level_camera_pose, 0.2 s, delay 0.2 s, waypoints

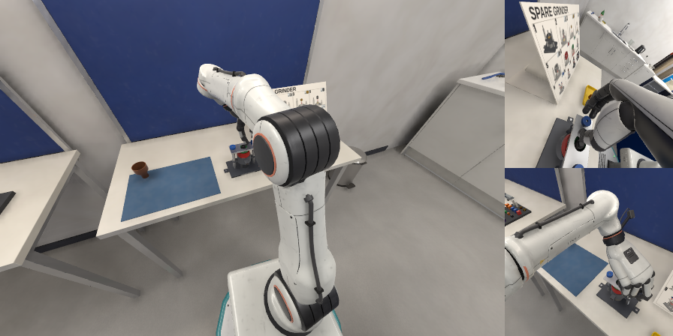R 4 446 604, 0 100 -1, 99 0 16, 36, tips 21 38 176, 34 95 178, 9 95 177, -14 57 94, -30 55 84. Camera 592, 0 72 70, 100 0 0
R501612401500600499599500516036t500500500i500500500m500500500r500500500l500500500

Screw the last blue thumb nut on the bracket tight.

R501611401500600500583500556036t501500500i500501500l501500499
